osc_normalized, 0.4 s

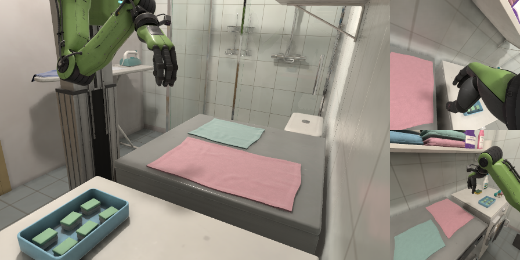R 500 -295 1102, 8 -4 -100, 85 -52 9, 46, tips 15 16 124, 21 77 125, 4 78 125, -12 78 122. Camera 869 -866 1220, -40 85 -35, 89 45 5

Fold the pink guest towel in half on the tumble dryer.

[-0.003, 0.004, -0.242, 0.000, 0.000, 0.000, 0.03, 0.000, 0.000, 0.000, 0.000, 0.000, 0.000, 0.000, 0.000, 0.000, 0.000, 0.000, 0.000]
